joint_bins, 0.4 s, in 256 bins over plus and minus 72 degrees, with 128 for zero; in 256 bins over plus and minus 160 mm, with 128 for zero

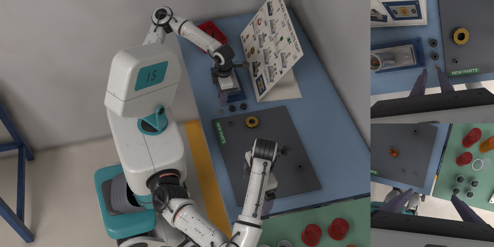R joints 137 66 -98 116 124 -112 56, 320 -300 173, 0 0 -100, 0 -100 0, 128. L joints 120 46 -105 114 -69 89 57, 398 192 53, 0 1 -100, -12 -99 -1, 33. Torso joints 206. Base. Camera -43 -844 1425, 15 57 -81, 95 -32 -4

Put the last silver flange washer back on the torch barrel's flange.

128 128 128 128 128 128 128 255 123 125 126 132 123 121 134 65 128 128 128 128
